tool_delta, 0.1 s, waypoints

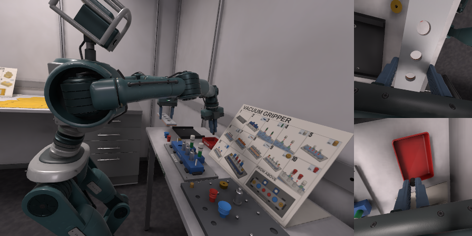R 222 257 854, 22 97 7, 92 -23 31, 11. L -42 241 974, -1 100 0, -95 -1 -31, 56. Base. Camera 345, 2 24 97, 99 -10 0

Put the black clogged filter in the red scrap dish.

R507531518493500500497 L501501499501499500494 B499500500
